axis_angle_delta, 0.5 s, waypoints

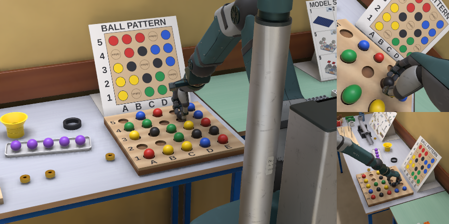R 670 -67 811, 3 0 -100, 99 -13 3, 24, tips 15 26 125, 24 65 126, 6 65 125. Base. Camera -686 645 1570, 80 -40 -44, -44 -90 1

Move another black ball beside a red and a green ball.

position: 0.3 5.3 0.3; rotation: -0.03 -0.01 1.00 5.0; gripper: 0.9; thumb: 0.1 0.7 -0.2; index: 0.0 -0.4 -0.1; middle: 0.0 -0.2 0.0
base: 0.0 0.0 0.0
